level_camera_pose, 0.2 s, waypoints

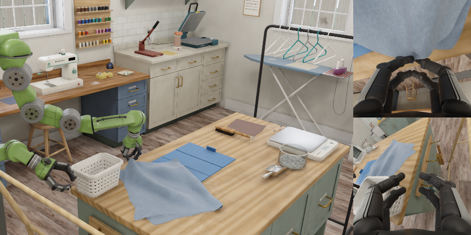R -403 888 1491, 85 53 -1, -31 48 -82, 28, tips 19 -22 146, 18 22 147, -18 22 147, -18 -22 147. L -194 973 1903, -12 97 22, -87 0 -49, 0, tips 18 12 145, 18 -4 142, -18 -5 143, -18 5 143. Camera 1924, 2 36 93, 100 -5 0
R399722623585553499469548418028t500500500i500500500m500500500r500500500 L451743726488597522413500451000t500500500i500500500m500500500r500500500

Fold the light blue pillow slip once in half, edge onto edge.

L452737724487597522413500451000t500488495i500513495m500514494r500486493
